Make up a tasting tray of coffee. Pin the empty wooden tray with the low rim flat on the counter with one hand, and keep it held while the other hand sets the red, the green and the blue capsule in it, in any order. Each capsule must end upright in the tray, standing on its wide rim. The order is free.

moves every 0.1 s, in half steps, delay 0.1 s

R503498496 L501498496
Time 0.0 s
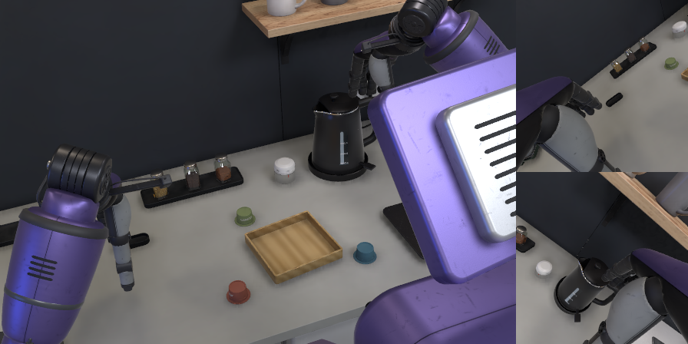C534 R562697604500600500468500595168t526482716i537682718m507683719r478684713l451681680e663697538 L412711495500600500532500405168t526518716i537318718m507317719r478316713l451319680e389722383

L500498498t512493502i500494498m500498500
Lt564454501i503474488m500484498r499493498l500499499
Lt600402476i506451471m500460492r498479493l495492495
Lt584361441i509443458m500441479r494449475l489482487
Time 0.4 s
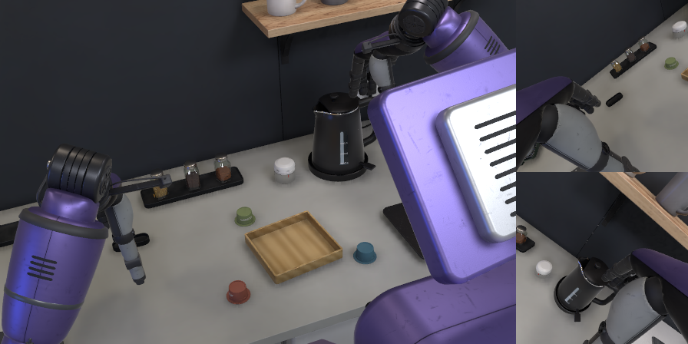C534 R563697604500600500468500595168t526482716i537682718m507683719r478684713l451681680e664697538 L412711495500600500532500405161t573491720i538303712m507305718r478311712l451321681e389722383

Lt513355419i507460467m501439465r493450471l482468473
Lt466399439i504480481m501467477r494461470l484472474
L501498496t468456474i501491490m501483485r497484486l490484484
Lt485490496i501494494m500497497
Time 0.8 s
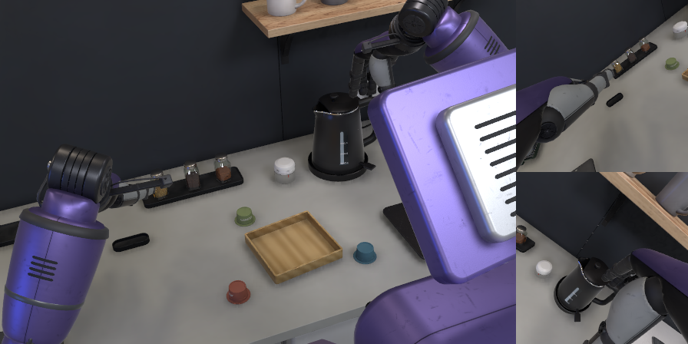C534 R563697604500600500468500595168t526482716i537682718m507683719r478684713l451681680e663697538 L412711495500600500532500405051t609326634i546258680m508239686r470253677l433290656e389722383

Lt498510514i503509508m500538525r501522518l499501500
Lt486520524i505523519m500639530r506606537l505547527
Lt472530526i505533524m501683461r512671485l521620514
Lt458528517i503528517m502633398r511645411l529637454
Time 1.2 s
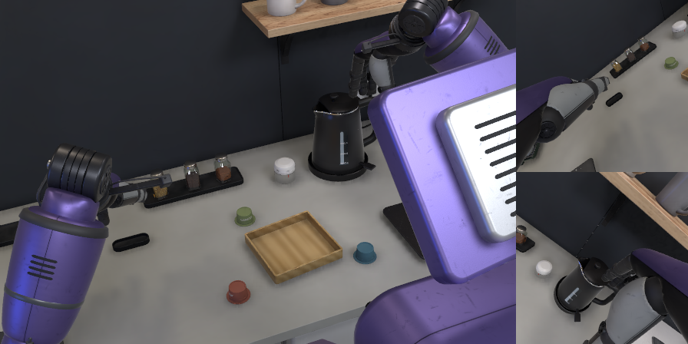C534 R563697604500600500468500595168t526482716i537682718m507683719r478684713l451681680e663697538 L412711495500600499532499405002t593338654i550279698m508341720r473327712l435320676e389722383

Lt469516508i501516508m501547408r507566397l519585415
Lt486507502i500504501l512522439
Lt499505501i500501499m500499490l504500481
Li500498498r500499496l501498492
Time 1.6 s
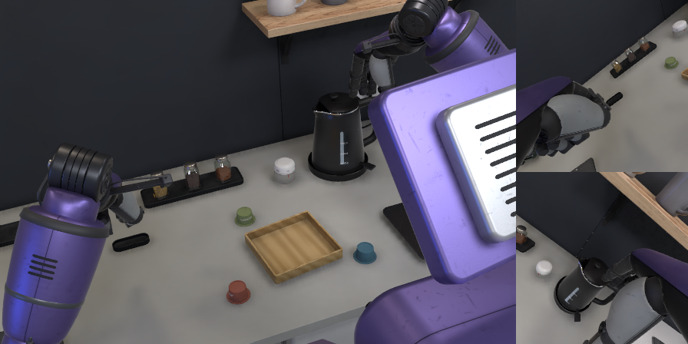C534 R563697604500600500468500595168t526482716i537682718m507683719r478684713l451681680e663697538 L412711495500600500532500405000t557359666i550308715m509431615r482435606l461436602e389722384

Lt500504500i501496497m500499498r500499497l500497495
Ri501500500m501500500r500482502l500496502 Lt500502499i501494497l500498496
Ri503500500m502500500r501428488l503461511 Lt499500499
Ri504500500m503500500r503398448l510407492 Lt499500500
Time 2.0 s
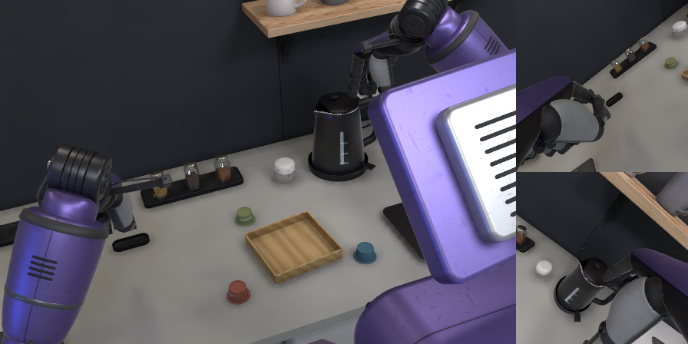C534 R563697604500600500468500595168t526482716i537682718m508683719r478670714l451676682e663697538 L412711495500600500532500405000t558364665i550313717m509430612r482434603l461434596e389722383

Rm503500500r504417408l513396443 Li501494496
Rr503465422l508437421
Rr501495461l502485441
Rl500502479 Li501493496
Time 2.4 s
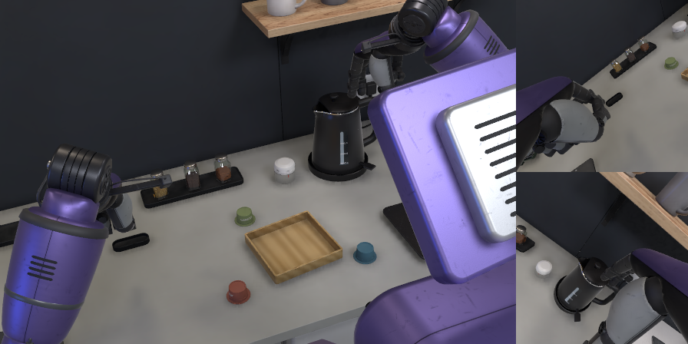C534 R563696604500600500468500595168t526481716i541682718m511683719r482570621l463565620e663697538 L412711495500600500532500405000t557363665i550314717m509430612r482434602l461434596e389722383

Rr501500497
Rl501500497e500490502 Li501493496
Re518478503
Rl501500497e524466504
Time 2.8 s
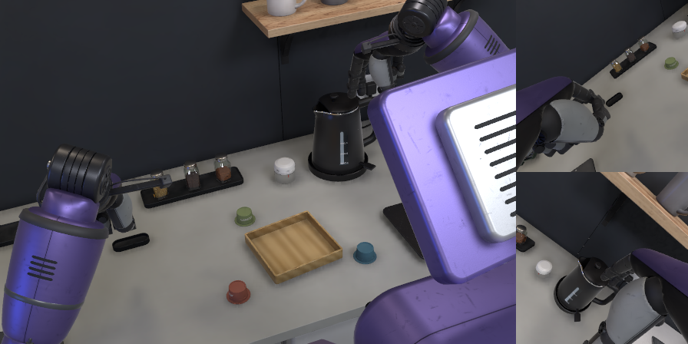C534 R563697604501600500468500595168t526481716i541682718m511683719r483570616l463567608e664696538 L412711495500600500532500405000t557363665i550314717m509430612r482434602l461434596e389722383

Rl501501498e524462504
Re518470503
Rl500501498
Rl500501499
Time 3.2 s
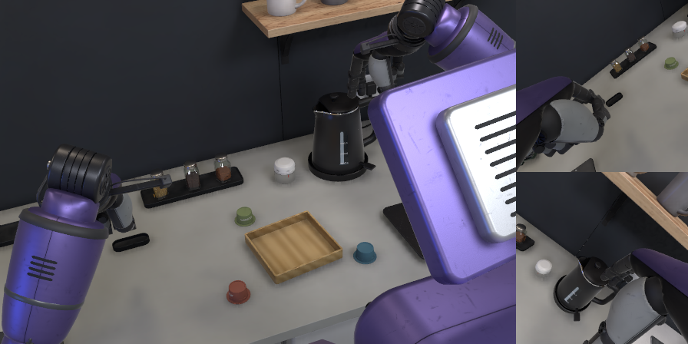C534 R563697604501600500468500595168t526481716i541682718m511683719r483570615l463568605e671688539 L412711495500600500532500405000t557363665i550314717m509430612r482434602l461434596e389722383

hold
hold
R479506474500498500500t500507502i500489501m500493500
R454516451500496500500t500512502i500485501m500488500
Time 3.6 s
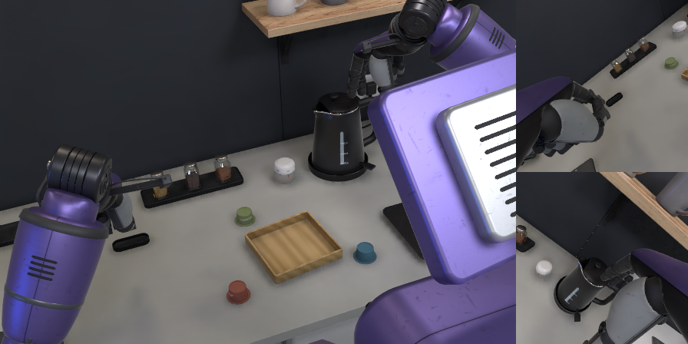C534 R562697604500600500468500595168t526481716i541682719m511683719r483570615l463568604e672688539 L412711495500600500532500405000t557363665i550314717m509430612r482434602l461434596e389722383

R435524433502494500500i501487500m500488500
R431526426502492500500t500511500i501489500m500488500e456522496
R429528423500490498500t500509499i500488500m500488500e450518495
R431526426498490500500t500509499i500488500m500488500e446518494
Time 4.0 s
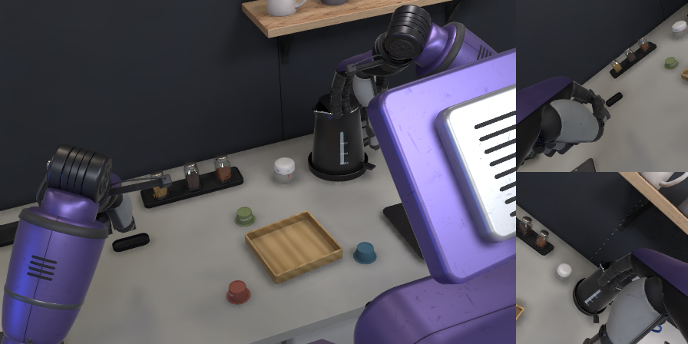C534 R548703589499600502463498593140t527497718i542662719m511666719r483570615l463568604e666692538 L412711495500600500532500405000t557363665i550314717m509430612r482434602l461434596e389722383

R429528425498490500500t500510500i500488500m500488500
R429528425498488500500t500512500i500488500m500488500
R429528423498488502500t500512500i500488500m500488500e456506494
R429526423498488502500t500511500i500488500m500488500e480472500
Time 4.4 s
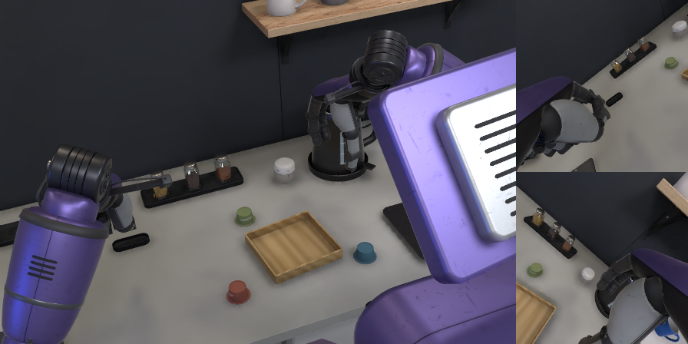C534 R532709573500600501456499590110t527511718i541645719m511650719r483570615l463568604e655696537 L412711495500600500532500405000t557363665i550314717m509430612r482434602l461434596e389722383

R431524424500488502500t500511500i500488500m500488500e484462501
R433522424499488504500t500510500i500488500m500488500e476460499
R431524424497488504500t500510500i500495500m500488500e466482496
R433526426497488504500t500510500i500495500m500490500e453514489
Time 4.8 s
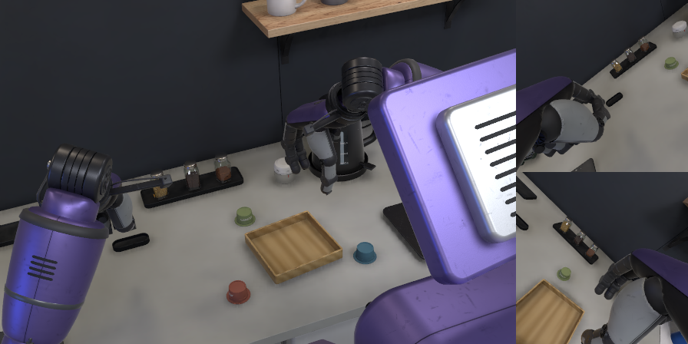C534 R517716556500600502449498586081t527525718i541630719m511634719r483570615l463568604e649686537 L412711494500600500532500405000t557363665i550314717m509430612r482434602l461434596e389722383

R431526426499488504500t500510500i500496500m500495500e448526486
R431526424499488504500t500501500i500498500e444528483
R431528424499488504500t500508499i500494499m500494499r500500497l501500497e443530481
R429528425499488504500t500504500i500499500m500499500r499500500l501500500e446522482
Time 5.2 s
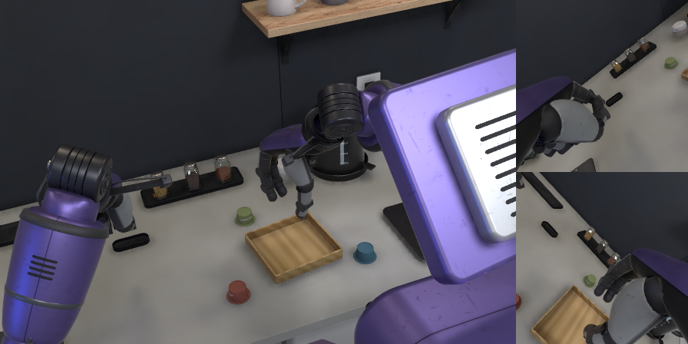C534 R501722540500600502441498581067t527533718i541626719m511627719r483570615l463568604e636687534 L412711495500600500532500405000t557363665i550314717m509430612r482434602l461434596e389722383

R431530426499490504500t500509499i500496499m500497499r500500499l500500499
R433530426499490504500t499500500i500502500m500502500r500500502l500500501
R433532426501490504500l500500501e451508478
R435538426501490504500i500503501e462468485
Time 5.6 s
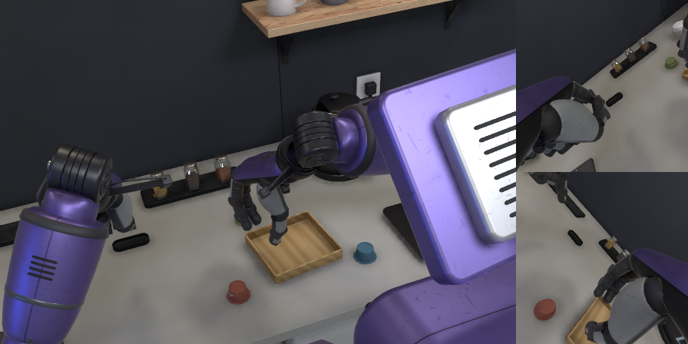C534 R485730523499600501435499576058t526540717i541624719m511625719r483570615l463568604e622690529 L412711495500600500532500405000t557363665i550314717m509430612r482434602l461434596e389722384

R439546433501492504500e472444488
R448550443501494506500e478442490
R467552461499494506500e489468494
R484544479e500504500
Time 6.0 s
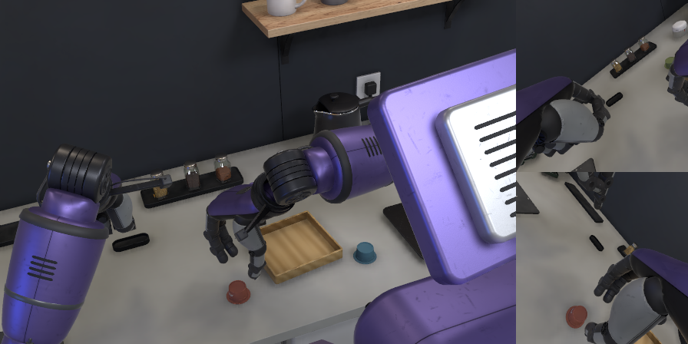C534 R472741510500600502431498572061t526538717i541626720m511625719r483570616l463568604e612677524 L412711494500600500532500405000t557363665i550314717m509430612r482434602l461434596e389722383

R495524493
hold
hold
hold
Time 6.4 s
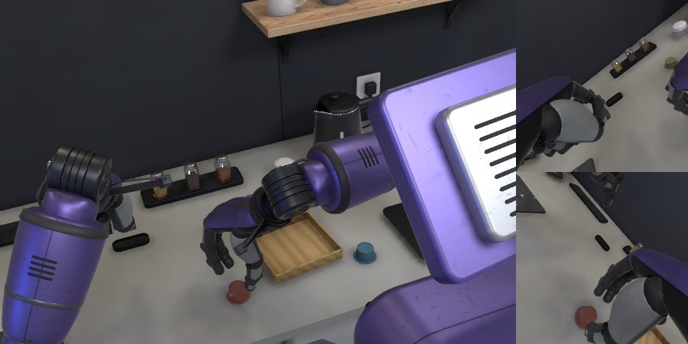C534 R470746508498600502430497572061t526538717i541626720m511625719r483570616l463568604e611676523 L412711495500600500532500405000t557363665i550314717m509430612r482434602l461434596e389722383

R502500498
hold
hold
hold
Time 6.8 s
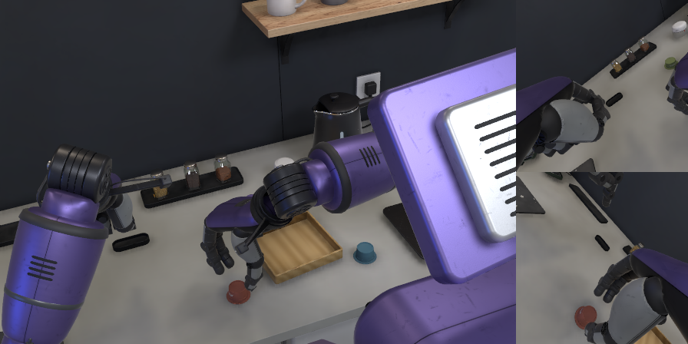C534 R471746508497600501430497572061t526538717i541626720m511625719r483570616l463568604e612676524 L412711495500600500532500405000t557363665i550314717m509430612r482434602l461434596e389722383

R501498496
hold
hold
hold
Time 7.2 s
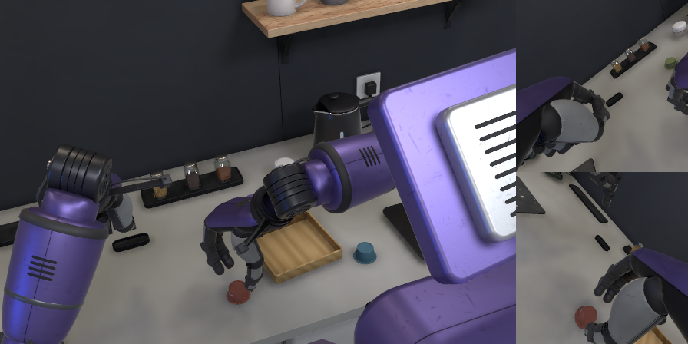C534 R470746508497600501430497572061t526538717i541626720m511625719r483570616l463568604e612677524 L412711495500600500532500405000t557363665i550314717m509430612r482434602l461434596e389722383

R501516496
R501534496
R500544498
R502538500
